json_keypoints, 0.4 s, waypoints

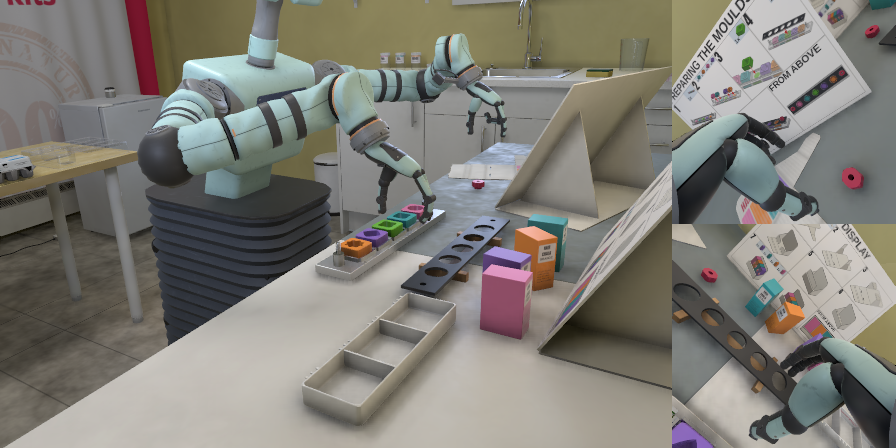R 596 -270 96, -1 0 -100, 100 -4 -1, 65, tips 12 1 105, 18 78 106, 3 78 105. L 561 241 132, -1 0 -100, -100 3 1, 44, tips 12 -1 104, 12 -78 105, 5 -36 62. Base. Camera 975 -1047 384, -52 79 -33, 84 53 -5
{"right": {"points": [596.9, -269.9, 216.4, 553.5, -268.0, 96.8, 638.2, -271.4, 96.1], "thumb": [12.1, 0.6, 104.6], "index": [17.5, 77.9, 105.6], "middle": [2.9, 78.0, 105.1]}, "left": {"points": [562.5, 240.6, 252.1, 529.7, 241.8, 132.4, 593.3, 239.9, 131.9], "thumb": [12.5, -0.7, 104.3], "index": [12.3, -77.6, 105.2], "middle": [5.4, -36.2, 62.4]}, "base": [0.0, 0.0, 0.000]}

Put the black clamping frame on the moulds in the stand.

{"right": {"points": [635.9, -314.8, 213.2, 592.9, -313.7, 93.4, 677.4, -315.8, 93.0], "thumb": [12.2, 0.3, 104.6], "index": [17.5, 78.1, 105.6], "middle": [3.0, 78.4, 105.1]}, "left": {"points": [614.7, 108.9, 249.3, 582.7, 109.5, 129.4, 646.1, 108.0, 129.3], "thumb": [12.4, -1.3, 104.3], "index": [12.3, -77.3, 105.2], "middle": [5.4, -36.2, 62.5]}, "base": [0.0, 0.1, 0.000]}
